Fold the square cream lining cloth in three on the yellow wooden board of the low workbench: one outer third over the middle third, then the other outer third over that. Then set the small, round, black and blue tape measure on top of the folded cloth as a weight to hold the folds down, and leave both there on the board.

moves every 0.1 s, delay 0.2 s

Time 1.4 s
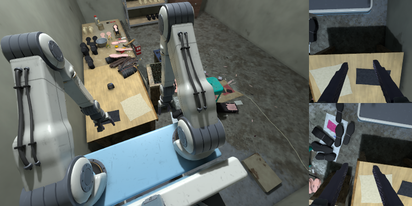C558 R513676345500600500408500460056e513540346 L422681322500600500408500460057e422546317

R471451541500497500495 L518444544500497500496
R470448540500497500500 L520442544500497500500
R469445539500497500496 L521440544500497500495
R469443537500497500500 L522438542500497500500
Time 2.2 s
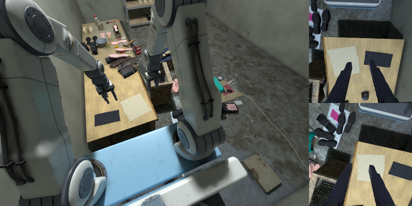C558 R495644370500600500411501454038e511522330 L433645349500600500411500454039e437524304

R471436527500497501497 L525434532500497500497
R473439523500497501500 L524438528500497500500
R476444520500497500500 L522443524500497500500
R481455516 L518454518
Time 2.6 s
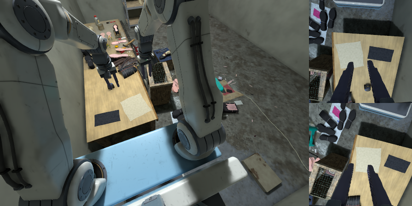C558 R486624380500600500413500451031e510518325 L441625360500600500413500451031e442520300

R486468511500498500500 L513466513
R492480507 L508479508500499500500
R496490503
hold
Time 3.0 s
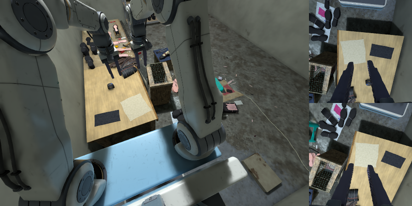C558 R480611385500600500414500449031e509518324 L447611365500600500414500449031e445518298

hold
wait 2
R500502500 L500502500
R500505500e500506501 L500505500e500505500
R500509500e500510501 L500509500e500509500
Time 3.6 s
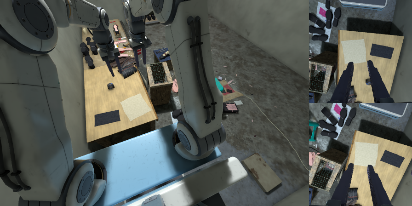C558 R479609385500600500414500449031e509518323 L447609366500600500414500449031e445518298

R500514500e500515500 L500514500e500514499
R500518500e500519500 L500518500e500518499
R500522500e500524500 L500522500e500523499
R500527500e500528500 L500526500e500527499
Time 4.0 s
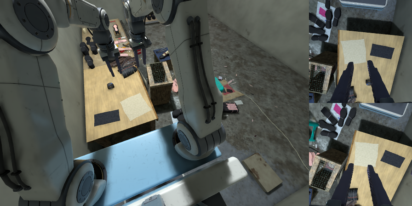C557 R482608385500600500415500448031e512516323 L450608365500600500415500448031e449517297

R500530500e500530501 L500530500e500530500
R500534500e499531502 L500534500e500531501
R500535500e499531502 L500535500e500531502
R500533500e499531502 L500533500e500530501
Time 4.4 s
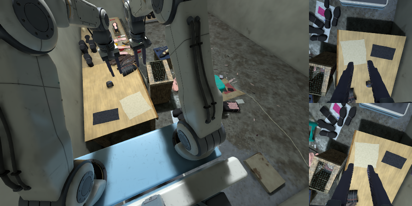C557 R482609382500600500414500449031e511518321 L450609363500600500414500449031e448518295

R500531500e500530501 L500532500e500530500
R500530500e500530500 L500530500e500529500
R500530500e500530500 L500530500e500529500
R500530500e500530500 L500530500e500529500
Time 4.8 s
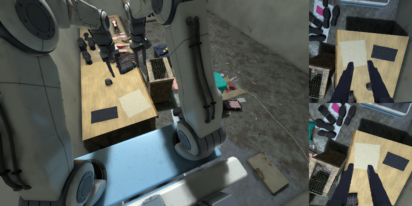C557 R482610383500600500414500450031e510518322 L450610364500600500414500450031e447518297

R500528500e500529500 L500529500e500529499
R500529500e500530500 L500529500e500529500
R500528500e500529500 L500528500e500529499
R500529500e500530500 L500529500e500529500
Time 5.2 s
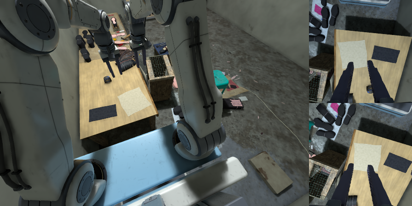C558 R479616380500600500415500448031e508523319 L447616360500600500415500448031e446524293

R500529500e500530500 L500529500e500529499
R500530500e500530501 L500530500e500530500
R500530500e500530500 L500530500e500529500
R500529500e500529500 L500529500e500529500
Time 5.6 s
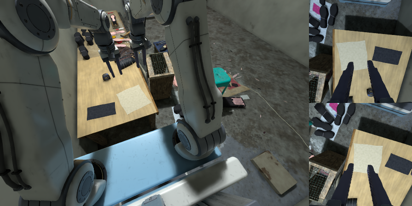C557 R482611384500600500414500448031e512518323 L451610365500600500414500448031e449519297

R500528499e500529500 L500528500e500528499
R500528499e500529500 L500528500e500528499
R500528500e500529500 L500528500e500528499
R500528500e500529500 L500528500e500528499
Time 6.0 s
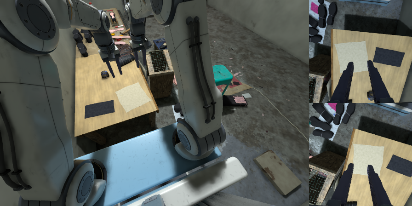C558 R485613380500600500414500448031e515520319 L453613360500600500415500448031e452521293

R500529500e500530501 L500529500e500529500
R500529500e500530500 L500529500e500529499
R500530500e500530501 L500530500e500530500
R500529500e500530500 L500529500e500529499
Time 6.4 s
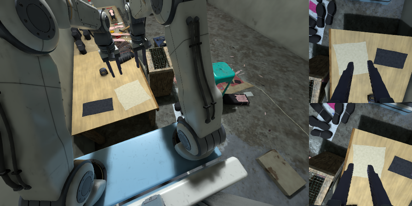C558 R481611384500600500414500449031e510519323 L449611365500600500414500449031e447520297

R500529500e500530501 L500530500e500529500
R500528500e500529500 L500528500e500529499
R500529500e500530500 L500529500e500529499
R500529500e500530500 L500529500e500529499
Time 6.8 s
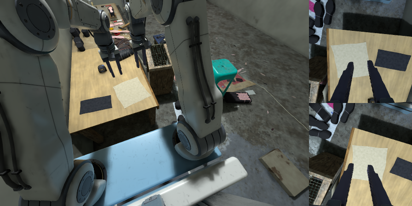C558 R479609382500600500414500449031e508517321 L447609363500600500414500449031e445517295

R500529500e500530500 L500529500e500529499
R500529500e500530501 L500530500e500529500
R500529500e500529500 L500529500e500529499
R500529500e500529500 L500529500e500529499
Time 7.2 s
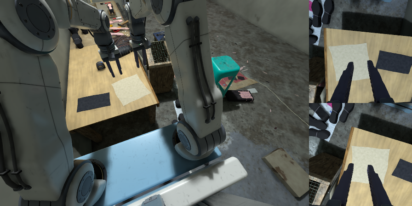C558 R480611383500600500414500449031e510518321 L449611363500600500414500449031e447519296

R500530500e500530501 L500529500e500529500
R500529500e500530501 L500529500e500529500
R500529500e500529500 L500528500e500529499
R500529500e500529500 L500529500e500529499
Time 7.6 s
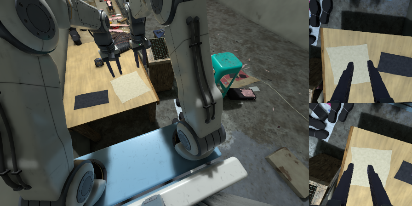C558 R483611387500600500414500449031e512518326 L451611368500600500414500449031e449519300

R500528500e500529500 L500528500e500528499
R500525500e500528499 L500526500e500528499
R500521500e501527498 L500522500e500526498
R500517500e501522499 L500517500e500521498
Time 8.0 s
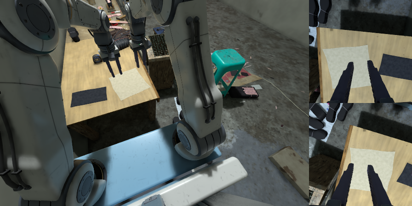C557 R484612383500600500414500448031e514519322 L453611363500600500414500448031e451520296

R500513499e500516499 L500512500e500515498
Re500510500 L500508500e500509499
R500505499
hold
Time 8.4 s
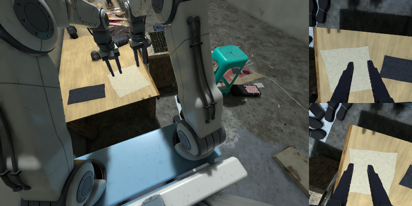C557 R484606385500600500415500448031e515515324 L453606365500600500415500447031e452515297

hold
hold
hold
R500504500e500504501 L500504500e500503500
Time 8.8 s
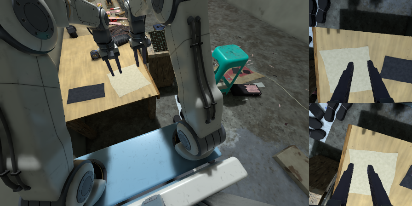C557 R484605385500600500415500448031e515514323 L453605365500600500415500447031e452515297

R500510500e500510501 L500510500e500509500
R500519500e500519501 L500519500e500518500
R500527500e500526501 L500527500e500525500
R500534500e499531502 L500534500e500530501
R500535500e499532502 L500535500e500531501
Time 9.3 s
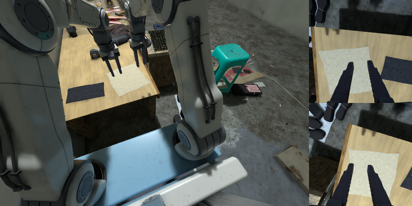C558 R480608385500600500414500449031e510516323 L449608366500600500414500449031e446517298

R500533500e499531502 L500533500e500530500
R500530500e500530501 L500531500e500529500
R500529500e500529501 L500529500e500529500
R500529500e500529501 L500529500e500529500
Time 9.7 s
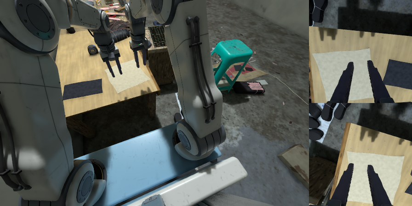C558 R485609386500600500414500449031e515515325 L453609367500600500414500449031e451516299

R500528500e500529500 L500528500e500528499
R500528500e500529500 L500528500e500528499
R500529500e500529501 L500529500e500528499
R500528500e500529501 L500528500e500528499
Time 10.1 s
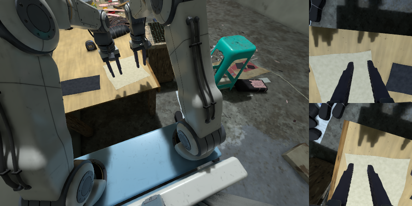C558 R487611379500600500414500448031e517517318 L455611360500600500415500448031e454518292

R500527500e500529500 L500527500e500528499
R500523500e501528499 L500523500e500527498
R500516500e501522499 L500516500e500521497
hold
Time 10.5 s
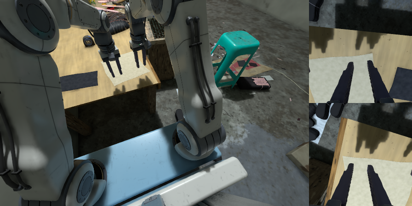C558 R481612382500600500415500448031e511518321 L449612363500600500415500448031e448519295

hold
hold
hold
R501504501 L500505501
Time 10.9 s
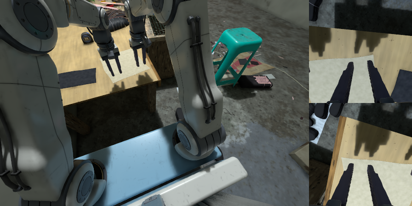C558 R482608382500600500413500450031e511517320 L450608363500600500413500450031e447517295

R501509501 L500509501
R503518503 L501518503
R503525504 L501525504
R503528505 L502528505
R502526504 L501527504
